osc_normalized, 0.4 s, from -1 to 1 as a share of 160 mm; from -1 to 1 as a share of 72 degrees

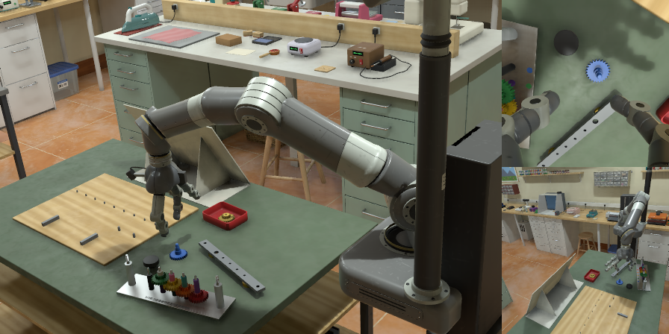R 692 183 132, 0 0 -100, 42 -91 0, 62, tips 0 -44 175, 30 124 157, 0 41 178, -30 125 157. Base. Camera -591 1182 1042, 63 -65 -43, -74 -66 -8

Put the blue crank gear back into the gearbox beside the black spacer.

[0.076, -0.118, -0.299, -0.001, 0.000, 0.003, 0.18, 0.000, 0.000, 0.000, 0.000, 0.000, 0.000, 0.000, 0.000, 0.000, 0.000, 0.000, 0.000, 0.000, 0.000, 0.000]
